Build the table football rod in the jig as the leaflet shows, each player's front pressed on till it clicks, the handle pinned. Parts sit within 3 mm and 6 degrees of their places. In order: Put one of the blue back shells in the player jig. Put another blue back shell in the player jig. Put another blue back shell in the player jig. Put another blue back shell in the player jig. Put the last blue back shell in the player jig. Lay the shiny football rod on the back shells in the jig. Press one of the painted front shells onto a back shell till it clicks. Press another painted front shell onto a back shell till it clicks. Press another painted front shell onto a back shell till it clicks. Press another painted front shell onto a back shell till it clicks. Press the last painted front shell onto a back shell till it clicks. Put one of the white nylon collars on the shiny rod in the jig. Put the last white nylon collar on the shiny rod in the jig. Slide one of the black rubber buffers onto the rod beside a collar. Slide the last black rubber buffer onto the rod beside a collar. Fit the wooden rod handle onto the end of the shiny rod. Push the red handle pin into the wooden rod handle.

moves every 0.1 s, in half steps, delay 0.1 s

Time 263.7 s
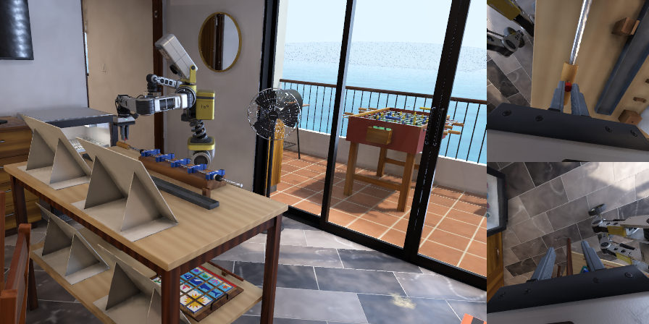C516 R346604900500600500599500484050e394565952 L340624761500600500436500423013e384566704

L500510500
L500518500
L498522502
L496518504
hold
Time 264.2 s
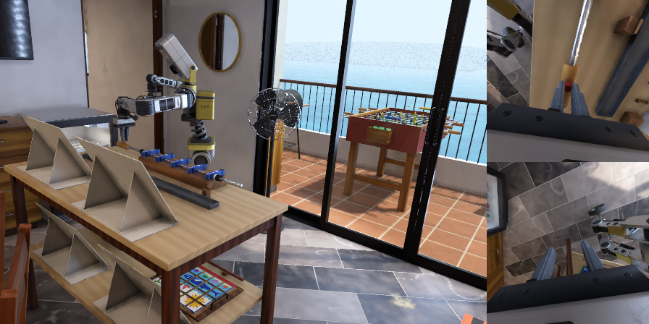C516 R346604900500600500599500484050e394565952 L340627761500600500436500423013e384568704

hold
hold
L500500500500500500521
hold
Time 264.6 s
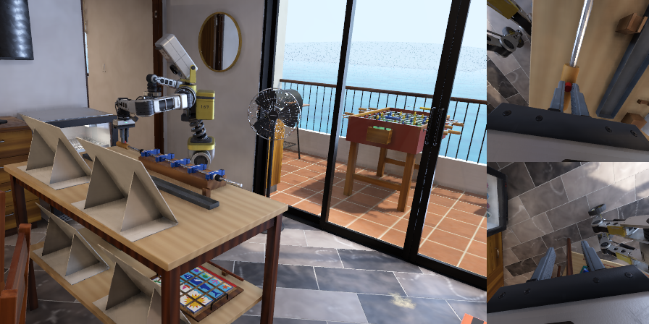C516 R346604900500600500599500484050e394565952 L340628761500600499436500423013e384568704

hold
hold
L500486500
L502460502
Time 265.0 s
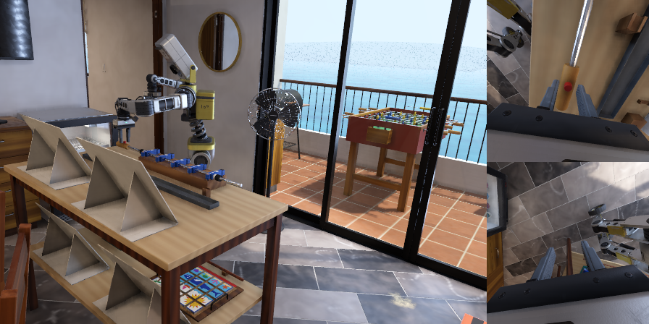C516 R346604900500600500599500484050e394565952 L340628761500600499436500423034e383568704

L519440515
L552436537
L577442555e494472504
L585448563e483468509
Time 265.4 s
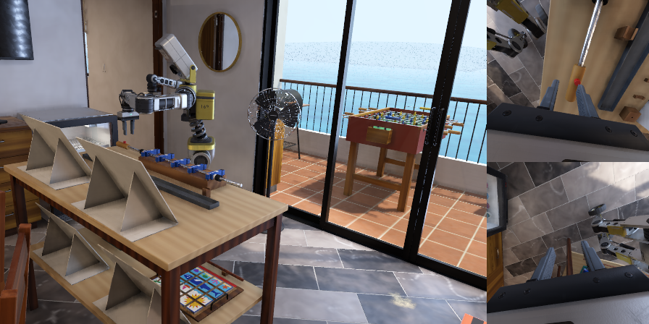C516 R346604900500600500599500484050e394565952 L347615766500600499436499423034e383564704

L575456554
L556470541
L533484524
L514494509
